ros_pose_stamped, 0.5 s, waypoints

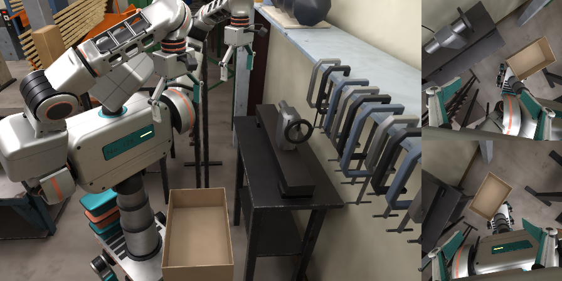R 337 60 1439, 0 0 -100, 0 -100 0, 144. L 286 404 1439, 0 0 -100, 0 -100 0, 144. Camera 887 -395 1821, -56 60 -57, 74 68 -1
right_pose: {position: {x: 0.3373, y: 0.0596, z: 1.4392}, orientation: {x: -1.000, y: 0.000, z: 0.001, w: 0.001}}
right_gripper: {position: 0.1440}
left_pose: {position: {x: 0.2865, y: 0.4037, z: 1.4392}, orientation: {x: 1.000, y: 0.001, z: 0.000, w: 0.001}}
left_gripper: {position: 0.1440}

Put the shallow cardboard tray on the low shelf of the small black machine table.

right_pose: {position: {x: 0.3373, y: 0.0597, z: 1.4392}, orientation: {x: -1.000, y: 0.000, z: 0.001, w: 0.001}}
left_pose: {position: {x: 0.2691, y: 0.4215, z: 1.4049}, orientation: {x: 0.994, y: -0.092, z: 0.008, w: 0.053}}
left_gripper: {position: 0.0588}
